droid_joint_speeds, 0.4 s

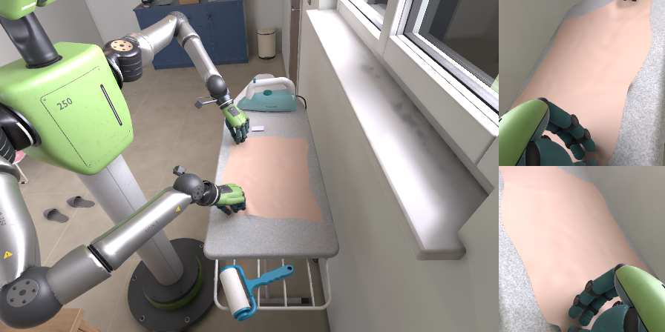R joints 65 31 -85 105 57 -51 16, 479 26 894, 0 1 -100, 48 88 1, 5, tips 15 36 124, 24 57 125, 6 57 125, -10 40 66, -22 39 60. L joints 70 98 -105 131 49 -26 28, 351 349 895, 2 -1 -100, -91 42 -2, 5, tips 15 -37 125, 24 -57 125, 6 -57 125, -10 -40 66, -21 -39 60. Camera 770 -387 1547, -33 64 -69, 92 38 -8

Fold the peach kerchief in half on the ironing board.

[0.05, -0.11, 0.02, -0.08, 0.04, -0.08, 0.02, 0.48, 0.000, -0.046, 0.000, 0.000, 0.050, 0.000, 0.000, 0.050, 0.000, 0.000, 0.000, 0.000, 0.000, 0.000, 0.000, 0.03, -0.07, 0.11, -0.02, 0.16, -0.14, -0.06, 0.48, -0.003, 0.046, -0.001, 0.000, -0.049, 0.000, 0.000, -0.050, 0.000, 0.000, 0.000, 0.000, 0.000, 0.000, 0.000]
